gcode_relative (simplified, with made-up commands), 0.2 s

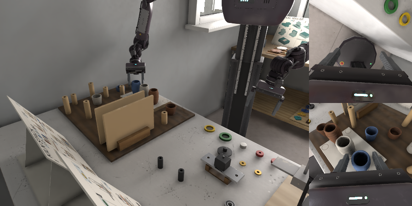R 247 -535 806, 67 38 -64, 49 -87 0, 64. L 213 114 789, 22 -18 -96, 5 -98 20, 110. Base. Camera 1228 82 1322, -78 -40 -49, -45 89 -1

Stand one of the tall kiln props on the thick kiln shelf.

T1 G91 G1 X4.7 Y2.2 Z36.3 A-0.3 B0.5 C0.4 S52.9
